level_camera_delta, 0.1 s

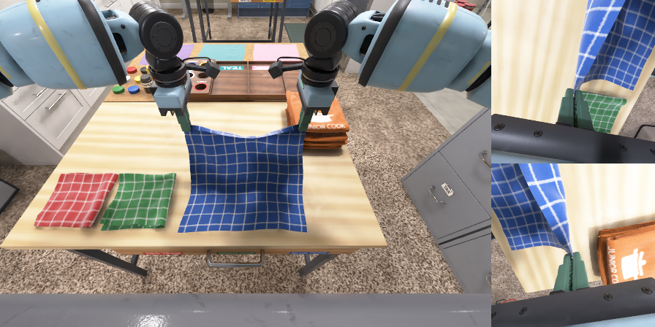R 144 337 378, 0 100 -1, 0 1 100, 2. L -150 338 377, 0 100 -1, 0 -1 -100, 2. Base. Head 0 53. Camera 1266, 0 80 60, 100 0 0

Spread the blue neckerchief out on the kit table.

R501516525501500500498 L499517525501500500503 B500500500
